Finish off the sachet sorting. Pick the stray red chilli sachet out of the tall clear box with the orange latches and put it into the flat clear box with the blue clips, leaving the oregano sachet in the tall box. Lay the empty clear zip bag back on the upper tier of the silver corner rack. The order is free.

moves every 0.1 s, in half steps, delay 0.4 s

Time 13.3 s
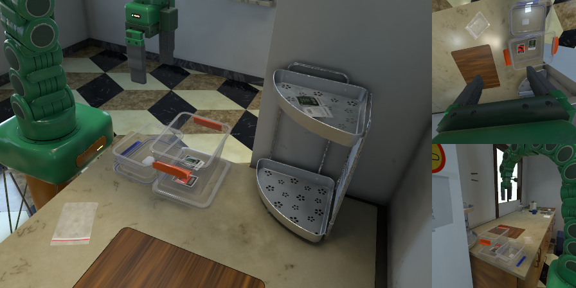C536 R474576407499600500537500593094e421499449

hold
R496504498
R488514496500496500491
R475528492499494502500
R457546487501490503491
R446562483502488505500
R440570480500486504492
R436574480500486504500
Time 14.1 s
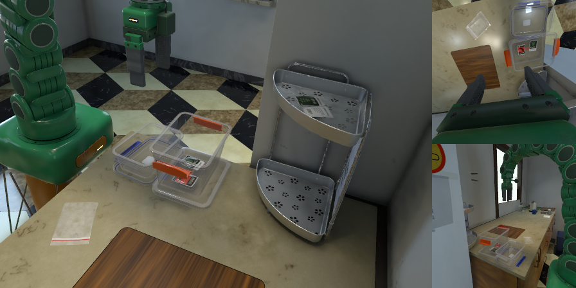C536 R471579406499600500535501594085e419500448

R437572478500486504491
R436572480500484504500
R439570479500484504490
R438572481500486504500
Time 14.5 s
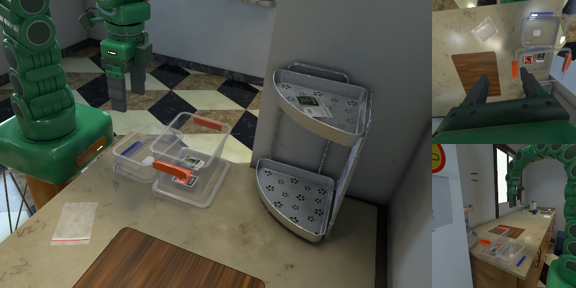C536 R460592403496600501526501596068e414502445

R439572479500484504487
R439576482499482506500
R445576480499480506500
R449582485501480507500
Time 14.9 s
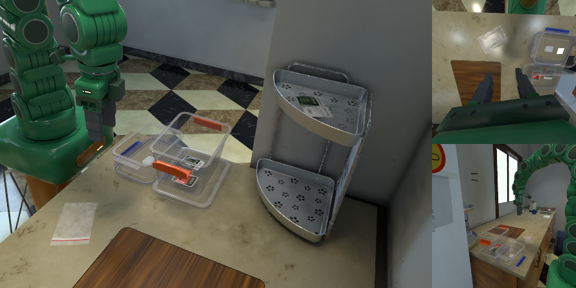C536 R446609398493600501515500599049e407507439

R458584485500486504500
R465586489499490502500
R477582492499490502500
R488562494499492502500
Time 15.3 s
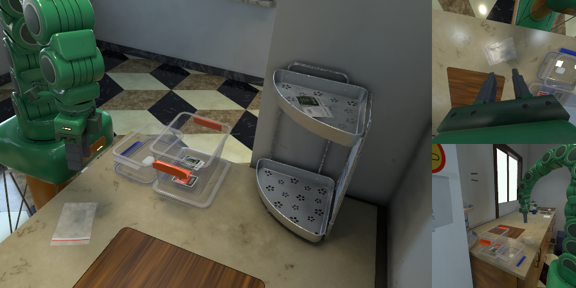C536 R433627394489599500500500600036e403515432

R494542499499494502500
R500522500
hold
hold
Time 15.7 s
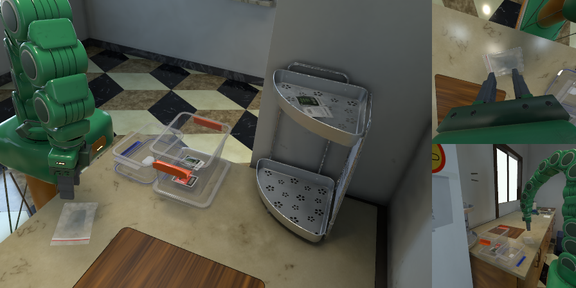C536 R426647392486599499491500600036e406526422

hold
R498500499
R498510499
R496522500
R489540499
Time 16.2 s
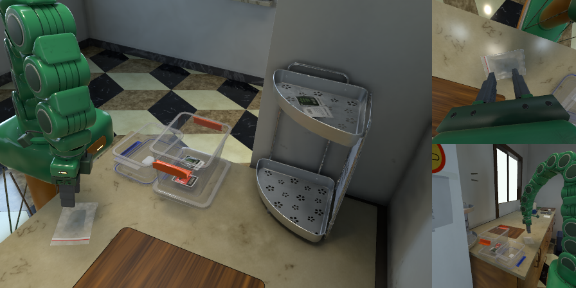C536 R426650392486599498490500599036e407527421

R488554498
R488554498
R489546499
R494536499
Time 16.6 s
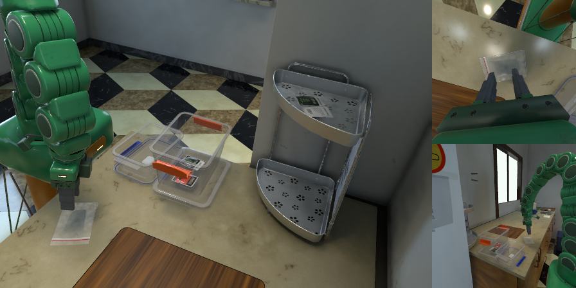C536 R424655392486599499490500599036e409530419

R496528503
R499522502
R501518498
R501510498
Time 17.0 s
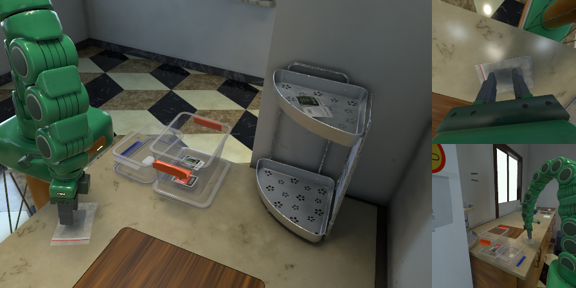C536 R422666391486599499490500599036e412537414

hold
hold
hold
R500502500499500502490
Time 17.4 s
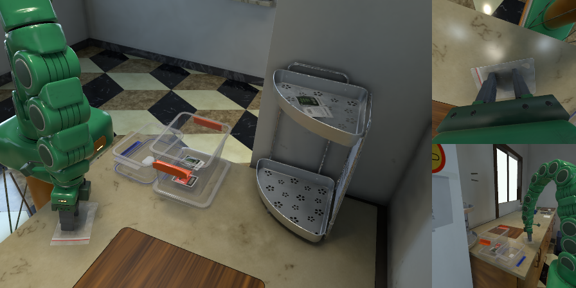C536 R422669391486599499490500599036e414539413

R500502500499500502490
R498502499500500500490
R498502499500500500490
R500502500500500500490
R500502500500500500492
R500502500500500500492
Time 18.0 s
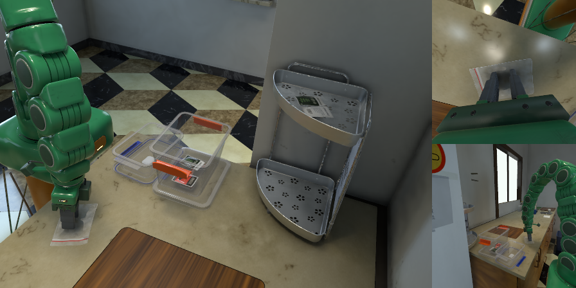C536 R422669391486599499490500599026e414539413

hold
R500502500499500502495
hold
R500500500
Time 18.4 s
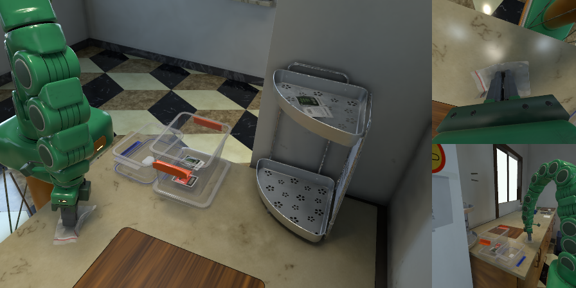C536 R422669391486599499490500599005e414539412

R500492500
R500476500
R500450500
R500430500
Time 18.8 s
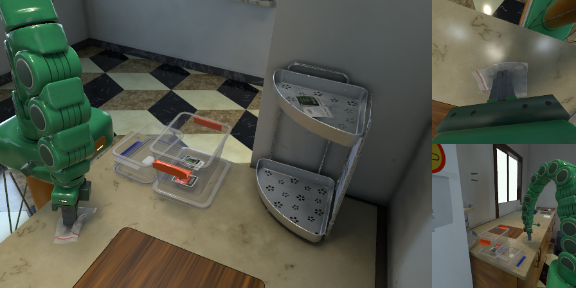C536 R422669391486599499490500599001e415539413

R499420502
R499424502
R499444502
R500464500
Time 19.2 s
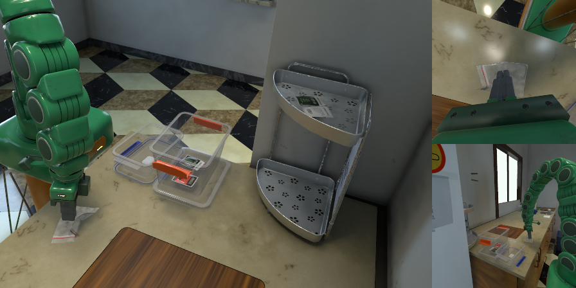C536 R422661391486599498490500599001e409533417

R500482500
hold
R500500500
hold
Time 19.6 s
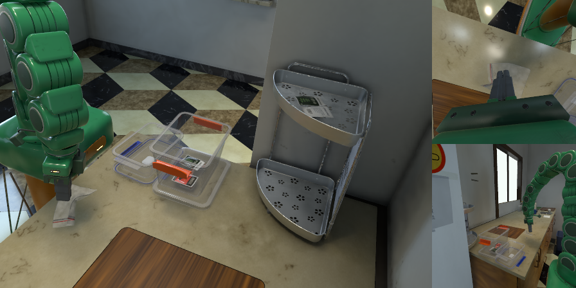C536 R422647391486599498490500599001e403525423

hold
hold
R507488504501496498500
R515472510499492497500
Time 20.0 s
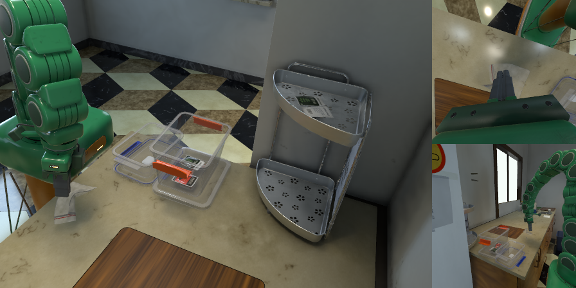C536 R422646391486599499490500599001e403525423

R526452520499488497500
R535434527499482497500
R542420533497478496500
R547414536497476496500
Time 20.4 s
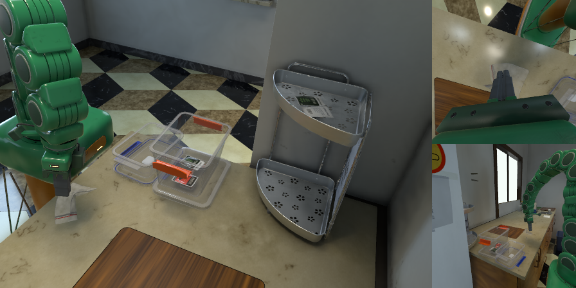C536 R423644392487599498488500599001e402523425

R549412537499476497500
R550412533500476496500
R548414534500476496500
R547414536497476496500e493468539
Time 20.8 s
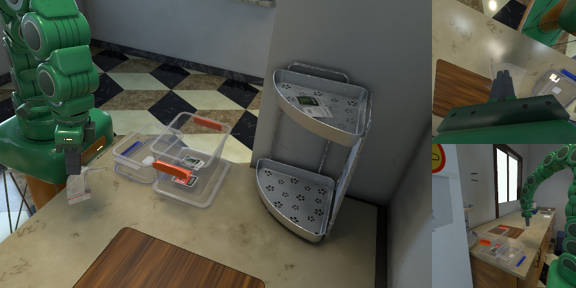C536 R432628398490599494474503596001e398514436

R549412537497476496500e499468538
R552414534498474495500e501470528
R555418533500474496500
R563420531498474495500
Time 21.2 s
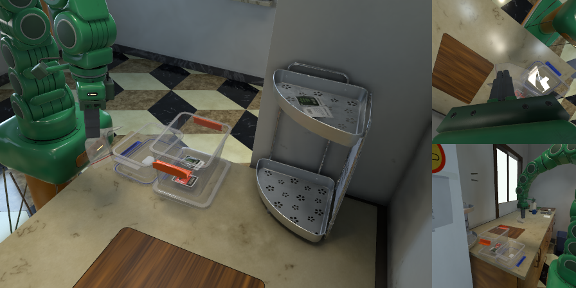C536 R442609406494599491457505590001e396507445

R570428530497472496500
R580430524497470496500
R586440522497470496500
R593448517497472494500
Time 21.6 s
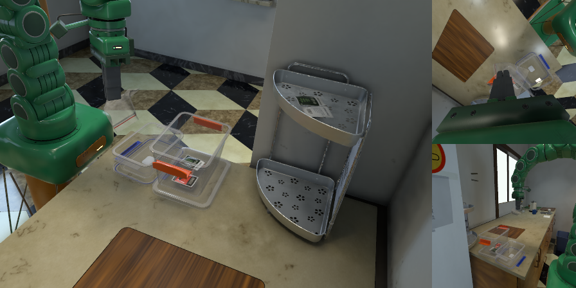C536 R453591412499599489442509581001e396502450

R596458514497472494500
R600466511497472494500
R607474506497474494500
R610482501497474494500
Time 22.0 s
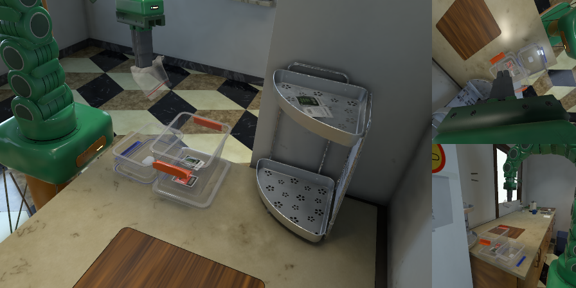C536 R470576418505599487426512567001e404498452

R612492497497474494500
R610498496497474494500
R608504495497476494500
R609504494497476494500
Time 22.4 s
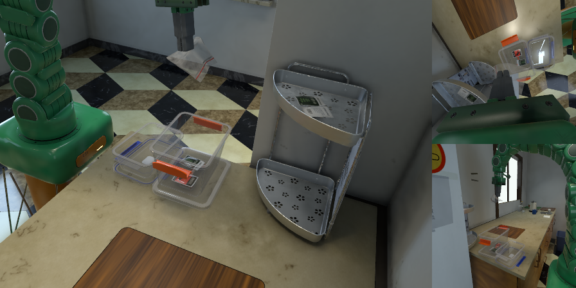C536 R495566421512598487414517548001e425499451

R606506492497476494500
R599504493495478493500
R591506493495480493500
R586506495497478494500
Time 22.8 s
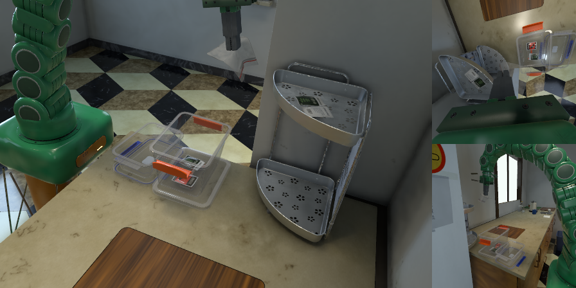C536 R516566420517598489408520533001e440503451

R582508493497480494500e577546495
R574520491497486496500e572550492
R564532490496490498500
R556542488
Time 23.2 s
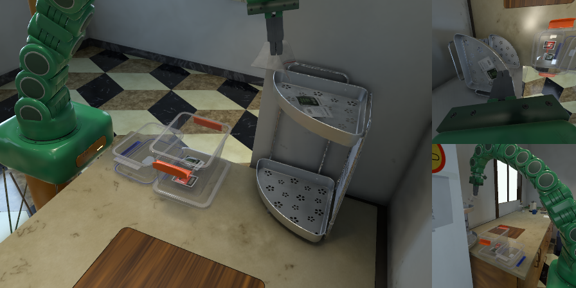C536 R540566419523597491404524514001e465515451

R549550487e541542485
R535540489e523526482
R522530493
R509516496
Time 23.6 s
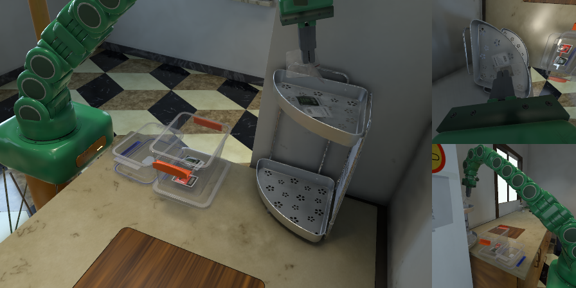C536 R554570418525596492403526504001e477524449

hold
hold
R513500500501500498500
R528500499499500497500
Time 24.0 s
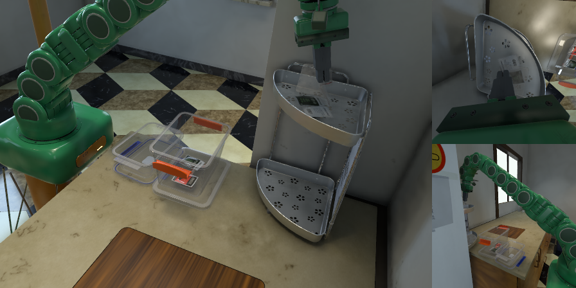C536 R562579416526596491404526504001e484532447

R536506501497500496500e531534489
R533512501e523528485
R513526505e503504499
R494530508504500502500e481476510
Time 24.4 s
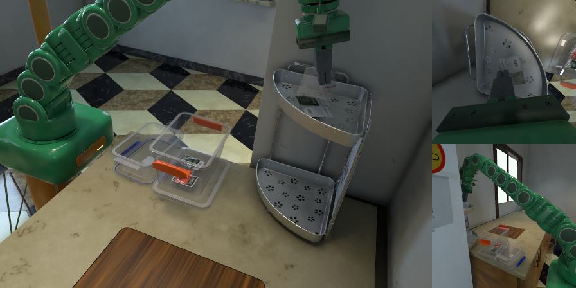C536 R564579416526596492404527504001e488535446

R480532512503500504500
R477534513502500505500
R482528513502500505500
R484528510502500505527
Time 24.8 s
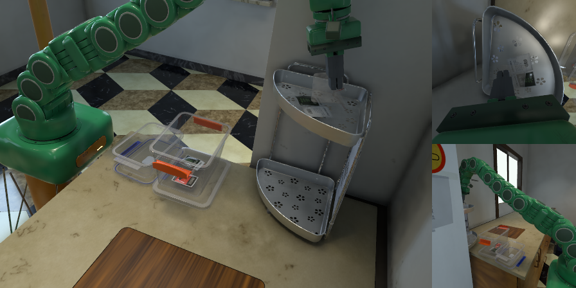C536 R569583417527596491404528504001e489537446

R490516506
hold
hold
R500498500
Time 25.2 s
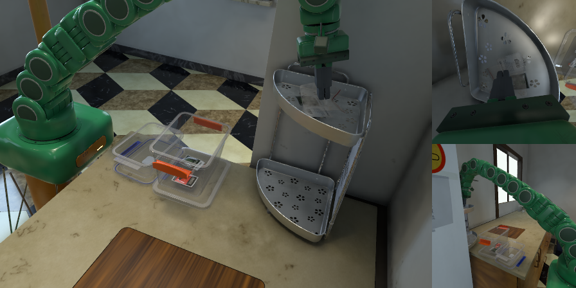C536 R564590419524597492403524505001e484533447

hold
hold
hold
hold
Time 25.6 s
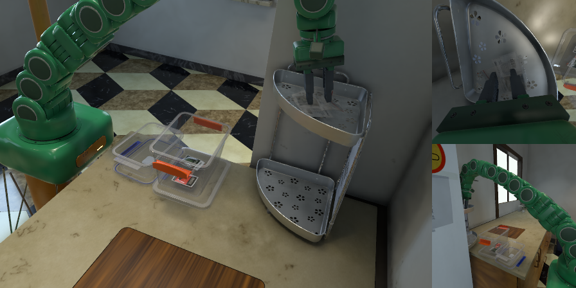C536 R563592419523597492403523505028e484532447

hold
R495486502500500500507
R487470502501502498526
R478448507500506496500
R468430510500508496517
R457438514503514499500
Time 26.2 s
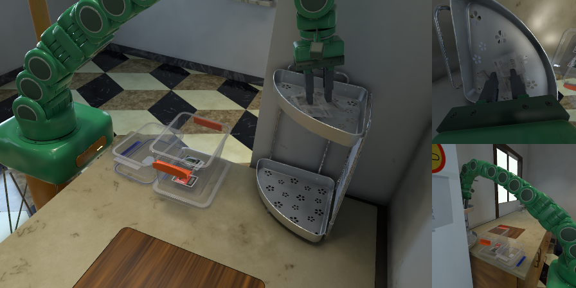C536 R563592419523597493403523505028e484532447

R449460516504522500500
R440478521508528502500
R432492523511532506500
R426496525510534507500
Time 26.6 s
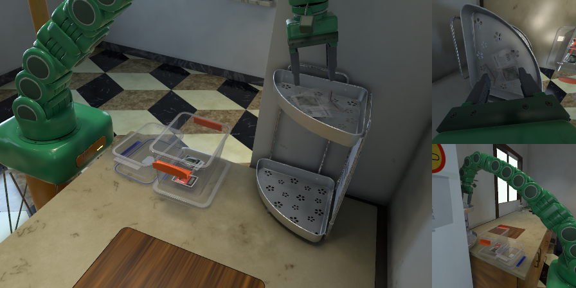C536 R556578422525596492404526512062e475523450

R425498527510534507500
R426500525510534507500
R427500523511534506500
R428508521512534506500
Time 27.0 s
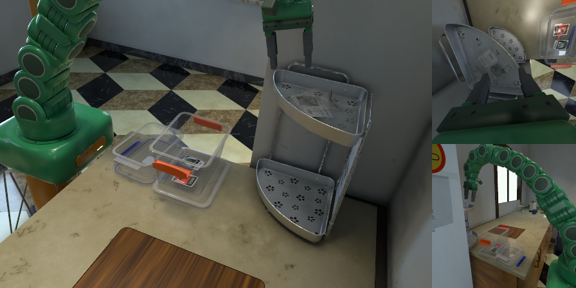C536 R541575426522597492409523536062e462513454

R430510518510534507500
R439522513509534509500
R444524509508536506500
R448530505507536508500
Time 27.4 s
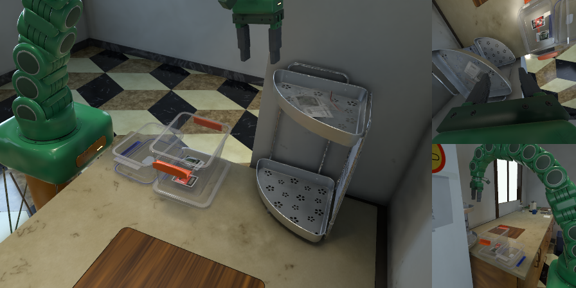C536 R525575432517598494421517559062e449506457

R453532503504534509500
R458536503504534509500
R460540499503536506500
R461542498503534506500
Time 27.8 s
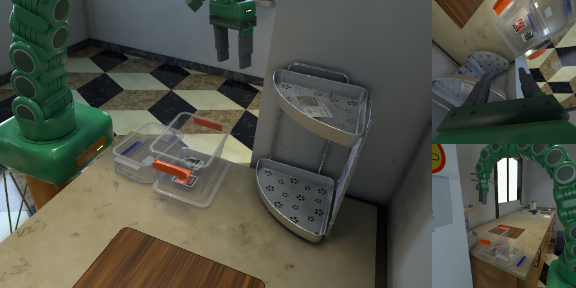C536 R512581434511599495440511579062e441504459

R461544498503534506500
R463544497503534506500
R466542496503536508500
R470540498503536508500
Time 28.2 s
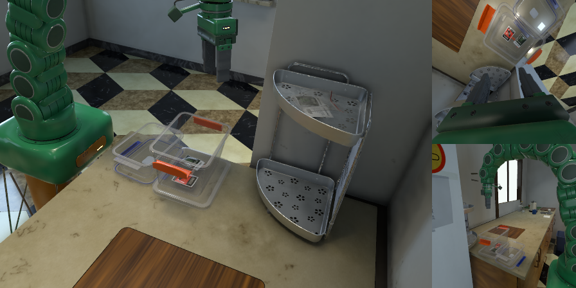C536 R503590434504600495462506592062e438505460

R474536498503534506500
R479534498503534506500
R478536500503534506500
R474552498503532506500
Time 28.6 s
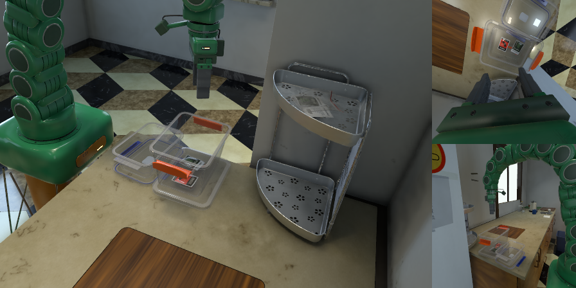C536 R495600433498600497489503599062e438508461

R471568499503530506500
R474574498502530505500
R482570500503530504500
R488552501503522504500
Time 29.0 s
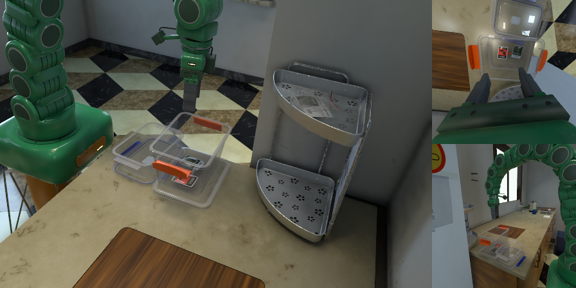C536 R490609433494600500515501599062e440511460

R497528501499512502500
R500512500500506500500
R500502500500502500500
hold
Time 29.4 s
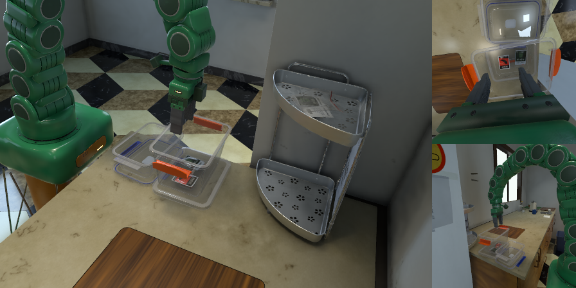C536 R485624432490599504535500594062e444517458

hold
R501512498
R501532498
R500558500500498500500
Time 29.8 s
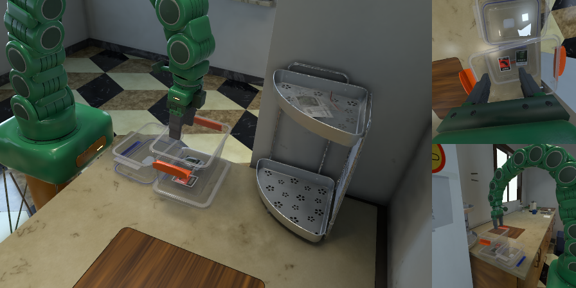C536 R485626432490599504538500593062e444518458

R500580500
R501596498500498500500
R503600499
R503594499
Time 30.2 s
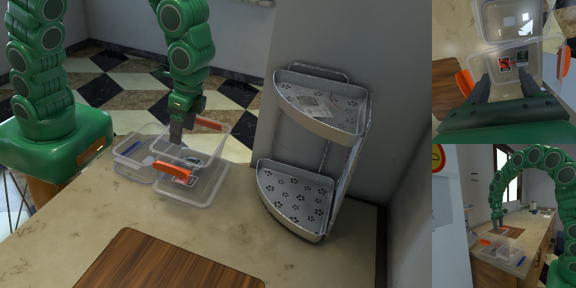C536 R486631432490599504537500593062e446520457

R500578500
R499556502
R500540500
R501528498
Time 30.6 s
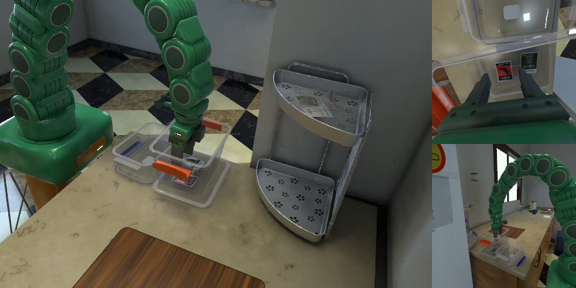C536 R486652432489599504536500593062e454531452

R501520498
R500512500
hold
hold
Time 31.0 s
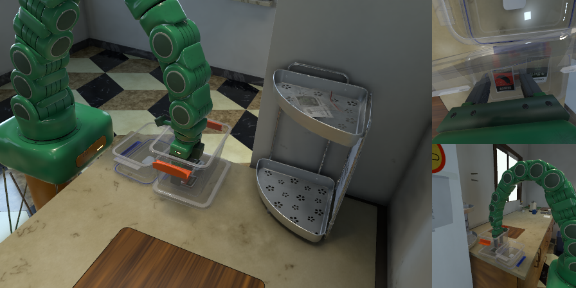C536 R486665432489599504536500593062e461540449

R500506500
R500502500500500500475
hold
R500502500
hold
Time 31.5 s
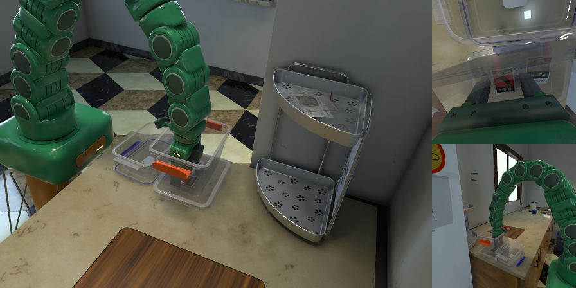C536 R486665432490599504536500593062e460540449

hold
hold
R500498500
R500488500
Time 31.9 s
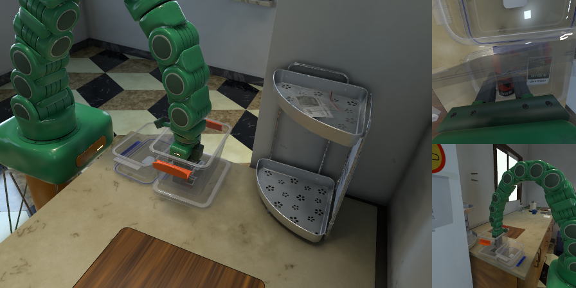C536 R486665432490599504536500593037e460540449

R501470498
R501444498
R500420500
R499406502
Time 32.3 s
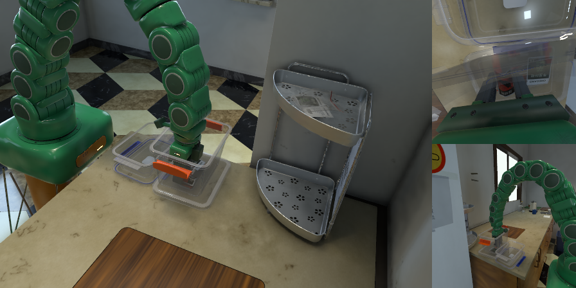C536 R486664432490599504536500593037e460539449

R499398502
R500402500
R497412501
R500436500
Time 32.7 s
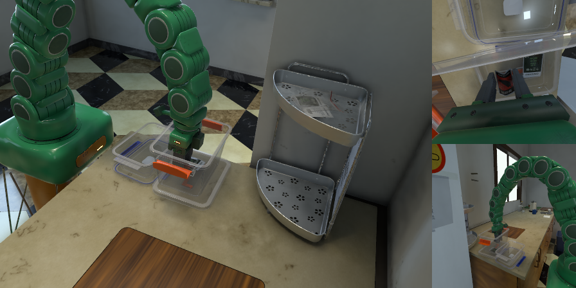C536 R486650432491600504536500593037e453529453

R500462500
R499482502
hold
hold
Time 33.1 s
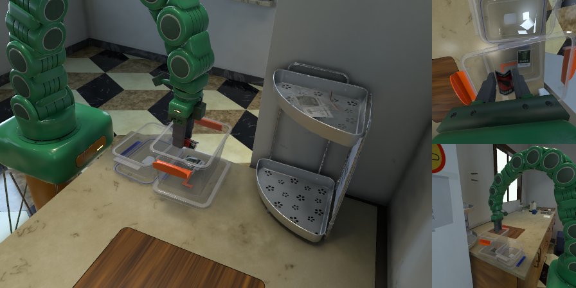C536 R486631432491600504536500593037e446521456

hold
R489498508
R476498519
R460500538e471490539
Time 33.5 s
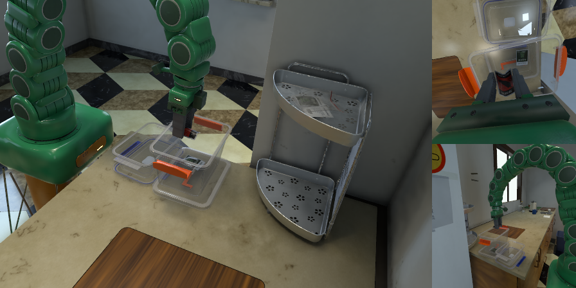C536 R486626432490599504536500593037e445518457

R444502552
R433500560
R425498567
R427502566
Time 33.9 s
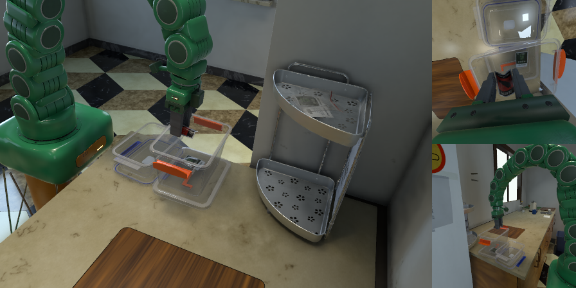C536 R482626435491599504536500593037e440517462

R435510561
R456534542
R472562524
R487582511
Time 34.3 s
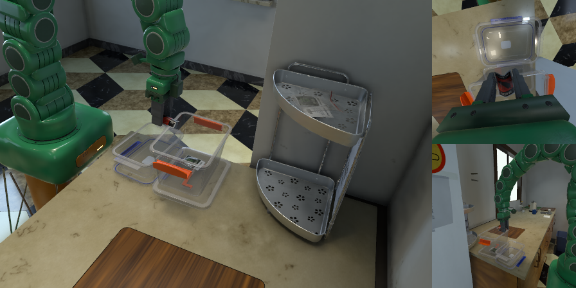C536 R469627447491600503536500593037e430514471

R497596505
R500598500
R501592498
R500574500
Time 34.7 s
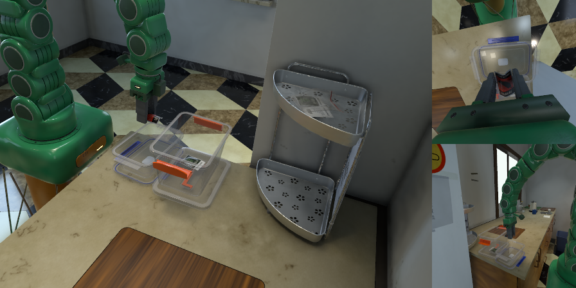C536 R458637457490599504536500593037e427519475

R500558500
R502540501
R503526499499500497516
R500512500
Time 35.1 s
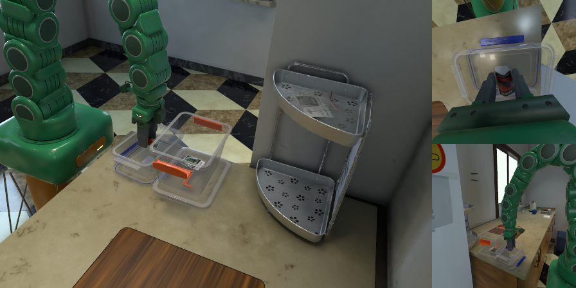C536 R458656457489599504536500593037e437528470

hold
R500500500
hold
hold
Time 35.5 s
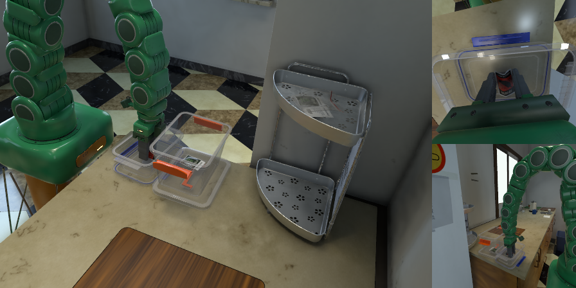C536 R458666457490599504536500593049e444535466

R500490500
R500476500
R500456500
R500436500500500500504
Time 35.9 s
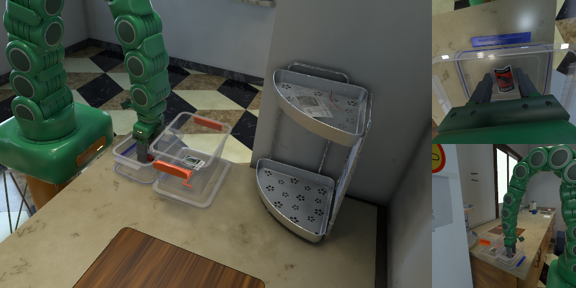C536 R458666457490599504536500593053e444535466

R504420500
R505412498501498503519
R507410495
R510410494500500500519
